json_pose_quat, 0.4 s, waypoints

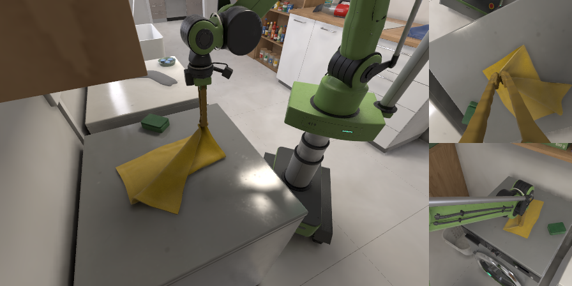R 475 -451 106, 1 0 -100, 82 57 1, 3. Camera 943 -226 496, -67 -27 -69, -36 93 -1
{"arm": {"position": [0.475, -0.451, 0.106], "rotation": [0.005, 0.461, 0.887, 0.003], "gripper": 0.003}}

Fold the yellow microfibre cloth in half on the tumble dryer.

{"arm": {"position": [0.448, -0.474, 0.059], "rotation": [0.005, 0.564, 0.826, 0.002], "gripper": 0.000}}
